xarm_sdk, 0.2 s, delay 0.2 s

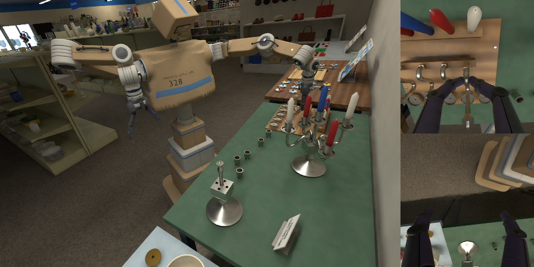R 289 -321 235, 0 0 -100, -25 97 0, 126, tips 0 -74 146, 0 74 147. L 490 510 116, 1 0 -100, 41 -91 0, 5, tips 0 10 145, 0 -12 146. Base. Camera 1073 -458 637, -76 39 -53, 52 85 -12
right.set_servo_cartesian([288.5, -321.5, 234.6, 179.9, 0.0, -165.8])
right.set_gripper_position(850)
right.move_thumb(0.0, -74.4, 146.1)
right.move_index(0.0, 73.7, 146.7)
left.set_servo_cartesian([490.3, 510.0, 115.8, -179.9, -0.4, 24.1])
left.set_gripper_position(32)
left.move_thumb(0.0, 9.6, 145.4)
left.move_index(0.0, -11.7, 146.0)
base.move(0.0, 0.0, 0.0)

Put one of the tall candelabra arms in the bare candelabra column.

right.set_servo_cartesian([288.6, -321.5, 234.6, 179.9, 0.1, -165.8])
right.move_index(0.0, 73.6, 146.8)
left.set_servo_cartesian([490.3, 509.5, 123.9, -179.9, -0.3, 24.1])
left.set_gripper_position(0)
left.move_thumb(0.0, -22.9, 124.2)
left.move_index(0.0, 32.0, 113.5)
